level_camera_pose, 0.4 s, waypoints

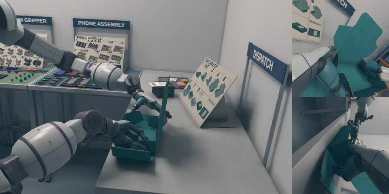R 9 557 917, 81 57 -14, 20 -4 98, 0, tips 19 47 152, 28 64 153, 6 66 154. L 14 552 1147, -21 50 -84, -97 -2 24, 119, tips 23 32 144, 38 -177 119, 7 -150 141. Base. Camera 1447, 1 36 93, 100 -4 0
R502639479581557486520496598000t500500500i500500500m500500500 L503638537479550416403498524119t500500500i500500500m500500500 B500500500

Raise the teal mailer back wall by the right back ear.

R502641479581558486520496598000t505523491i500487495m500491496 L503641532480550416403498523119t500502498m500496501
